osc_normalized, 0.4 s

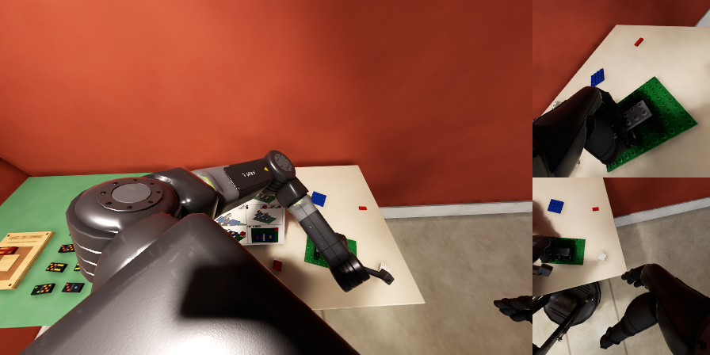R 331 -330 298, -57 29 -77, 82 8 -57, 96, tips 15 -12 123, 21 106 124, 4 106 125, -13 107 122, -28 104 102. L 342 -21 51, 0 0 -100, -91 -41 0, 4, tips 17 -34 104, 19 -61 107, 7 -43 74, -10 -41 66, -22 -39 60. Base. Head 40 52. Camera 47 45 723, 47 40 -79, 64 -77 0

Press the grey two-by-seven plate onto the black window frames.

[-0.002, 0.000, 0.001, 0.000, 0.000, 0.000, -1.00, 0.000, 0.000, 0.000, 0.000, 0.000, 0.000, 0.000, 0.000, 0.000, 0.000, 0.000, 0.000, 0.000, 0.000, 0.000, 0.000, 0.003, -0.039, 0.000, 0.000, 0.000, 0.95, -0.002, -0.017, -0.008, -0.002, 0.014, -0.007, 0.000, 0.000, 0.000, 0.000, 0.000, 0.000, 0.003, 0.000, -0.007, 0.000, 0.000, 0.000, 0.000, 0.000]
